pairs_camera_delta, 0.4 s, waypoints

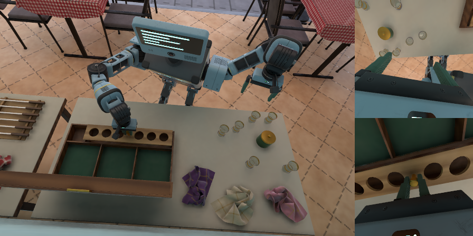R -263 79 992, -6 50 87, -100 -8 -3, 21. L 350 -106 825, -6 50 86, -94 -32 12, 110. Base. Camera 1022, 6 -50 -86

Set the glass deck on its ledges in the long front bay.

R: position x=-1 y=+3 z=+5 rotation rx=-0.2 ry=-0.5 rz=-0.7 grip=-21 | L: position x=+0 y=+0 z=+0
